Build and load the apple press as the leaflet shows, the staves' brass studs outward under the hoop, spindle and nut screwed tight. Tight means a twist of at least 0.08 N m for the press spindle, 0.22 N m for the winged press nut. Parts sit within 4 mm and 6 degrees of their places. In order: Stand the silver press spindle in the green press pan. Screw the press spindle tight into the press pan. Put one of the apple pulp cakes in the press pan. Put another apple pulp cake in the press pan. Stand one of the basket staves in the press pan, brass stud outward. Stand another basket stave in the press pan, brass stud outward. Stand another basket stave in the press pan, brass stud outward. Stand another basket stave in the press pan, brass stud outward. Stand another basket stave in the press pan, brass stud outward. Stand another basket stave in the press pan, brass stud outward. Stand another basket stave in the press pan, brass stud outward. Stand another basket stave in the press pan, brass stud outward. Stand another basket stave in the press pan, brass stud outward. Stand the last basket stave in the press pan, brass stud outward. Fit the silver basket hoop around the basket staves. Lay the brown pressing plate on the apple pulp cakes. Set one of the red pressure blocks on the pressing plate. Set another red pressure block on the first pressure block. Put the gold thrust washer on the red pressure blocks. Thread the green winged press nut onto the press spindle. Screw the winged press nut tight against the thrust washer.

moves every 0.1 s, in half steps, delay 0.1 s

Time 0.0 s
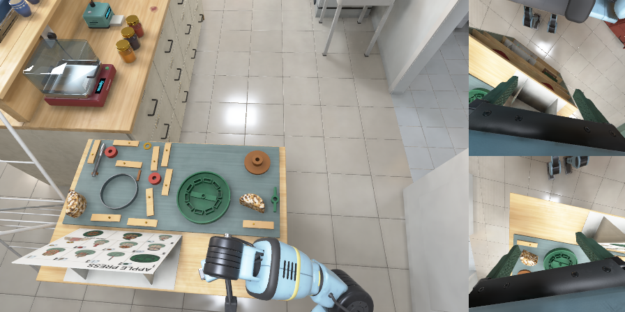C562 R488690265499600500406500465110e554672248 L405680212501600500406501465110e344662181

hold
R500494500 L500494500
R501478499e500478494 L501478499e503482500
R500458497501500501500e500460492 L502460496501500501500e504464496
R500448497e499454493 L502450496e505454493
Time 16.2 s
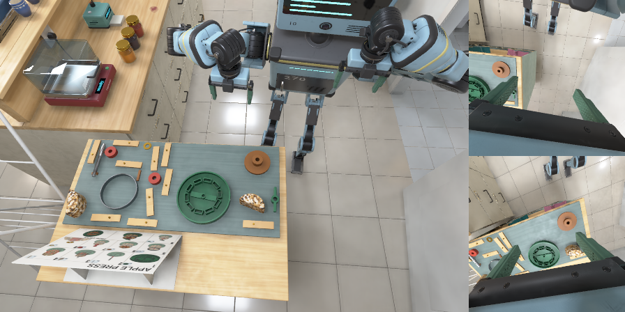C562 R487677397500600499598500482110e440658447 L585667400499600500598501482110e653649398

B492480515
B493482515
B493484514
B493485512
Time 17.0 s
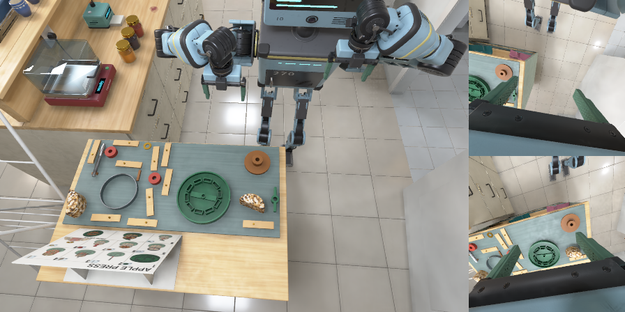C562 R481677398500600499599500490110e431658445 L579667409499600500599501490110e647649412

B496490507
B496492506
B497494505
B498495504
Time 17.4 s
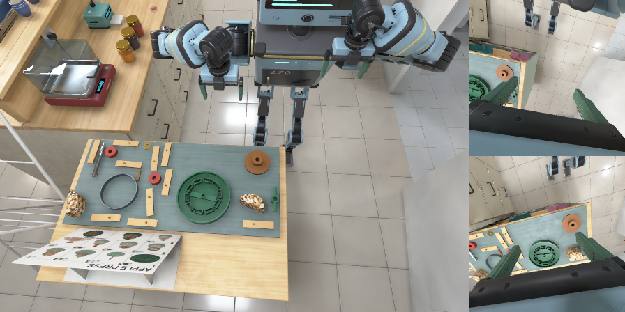C562 R480677399500600499600500492110e429658444 L577667412499600500600501492110e645649416

B498496503
B499497502
hold
B500498501
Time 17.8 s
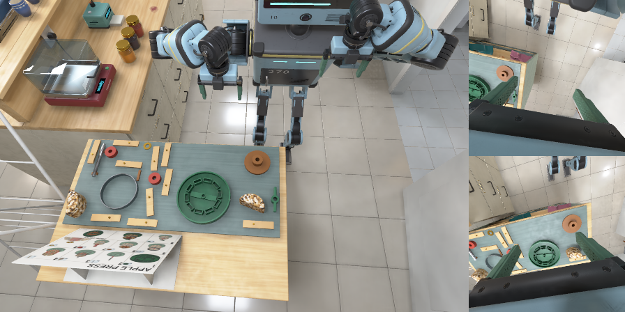C562 R479677399500600499600500493110e428658444 L576667413499600500600501493110e645649417

B501495500
B502490500
B503485500
B504481500
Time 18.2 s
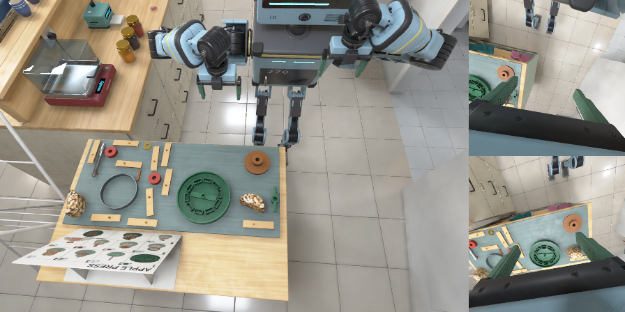C562 R477676399500600499600500493110e424658443 L574667412499600500600501493110e641649417

B505477500
B506473500
B506470500
B507467500
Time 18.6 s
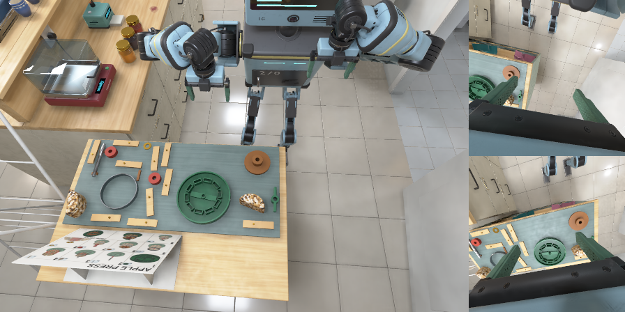C562 R466676397500600499600500493110e412658442 L563667411499600500600501493110e629649415

B507465500
B507464500
B508463500
B508463501
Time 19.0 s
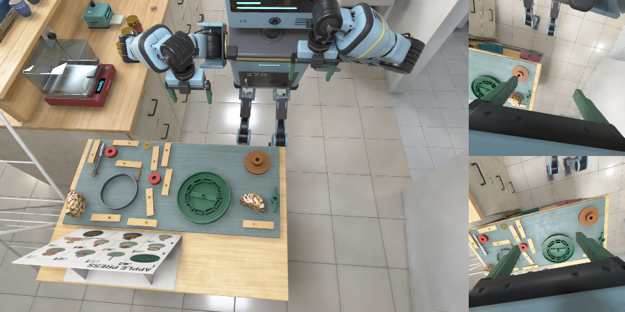C562 R450677395500600499600500493110e396658439 L547667409499600500600501493110e613649413

B508464501
B507466500
B506467500
B506470500
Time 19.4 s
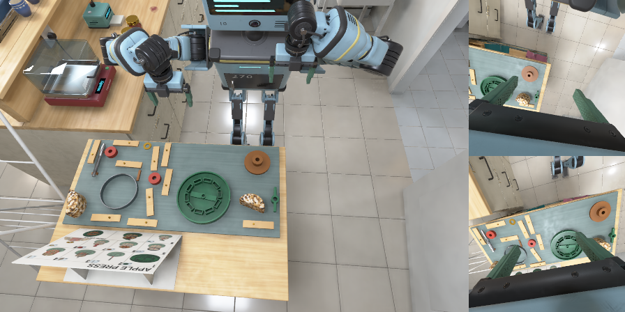C562 R432677392500600499600500493110e381658437 L530667406499600500600501493110e598649411

B506473500
B505477500
B504480500
B503485500
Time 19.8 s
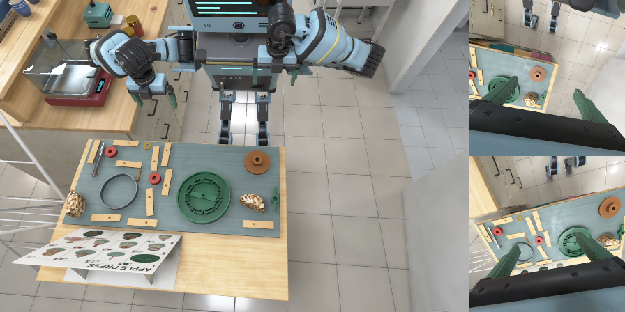C562 R422677390500600499600500493110e370659435 L519667404499600500600501493110e587649409

B502490500
B501495500
hold
hold
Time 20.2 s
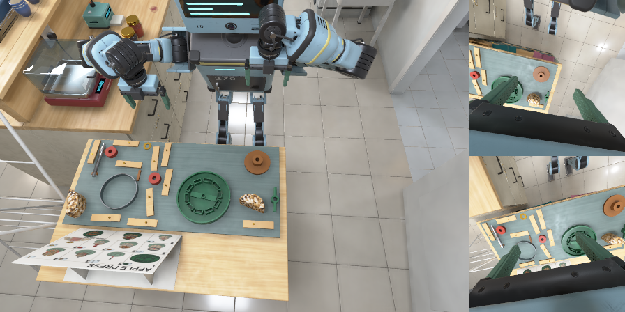C562 R419677390500600499600500493110e367659435 L516667404499600500600501493110e584649409

hold
hold
hold
B505500500
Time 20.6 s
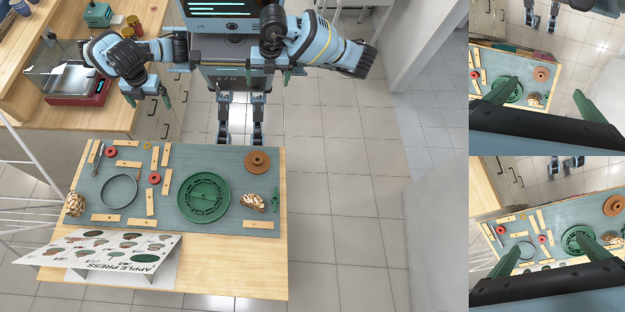C562 R419677390500600499600500493110e368658435 L516667404499600500600501493110e584649409

B517501500
B530502499
B537502499
B532502499
